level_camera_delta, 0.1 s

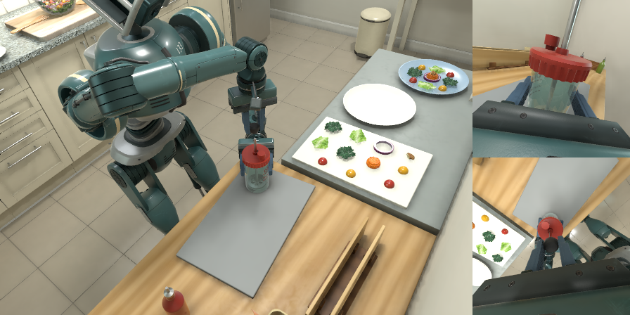R 4 595 704, 0 100 -1, -95 0 -30, 27. L 5 768 705, -3 0 -100, -100 1 3, 71. Base. Camera 1715, -5 71 70, 100 7 0

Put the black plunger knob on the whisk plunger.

R500514512500500500473 L500500500500500500484
